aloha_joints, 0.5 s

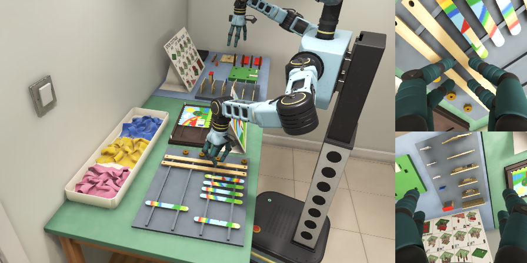R joints 90 48 -65 91 -89 115 133, 495 -252 321, 0 0 -100, 0 100 0, 112, tips 19 -66 131, 19 66 131, -19 66 131, -19 -66 131. L joints 76 107 -101 135 -109 70 99, 288 400 76, 4 6 -100, 38 92 7, 19, tips 19 17 131, 19 -17 131, -19 -17 131, -19 17 131. Torso joints 712. Base. Camera -69 1231 798, 39 -74 -56, -88 -48 2
[1.335, 1.861, -1.770, 2.352, -1.907, 1.219, 1.734, 0.17, 0.019, 0.017, 0.131, 0.019, -0.017, 0.131, -0.019, -0.017, 0.131, -0.019, 0.017, 0.131, 1.575, 0.832, -1.137, 1.586, -1.559, 2.008, 2.328, 1.00, 0.019, -0.066, 0.131, 0.019, 0.066, 0.131, -0.019, 0.066, 0.131, -0.019, -0.066, 0.131, 0.712, 0.000, 0.000, 0.000]

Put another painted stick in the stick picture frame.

[1.318, 2.145, -1.833, 2.403, -1.846, 1.149, 2.172, 0.16, 0.019, 0.018, 0.131, 0.019, -0.017, 0.131, -0.019, -0.017, 0.131, -0.019, 0.017, 0.131, 1.575, 0.830, -1.138, 1.582, -1.562, 2.007, 2.327, 1.00, 0.019, -0.066, 0.131, 0.019, 0.066, 0.131, -0.019, 0.066, 0.131, -0.019, -0.066, 0.131, 0.712, 0.000, 0.000, 0.000]
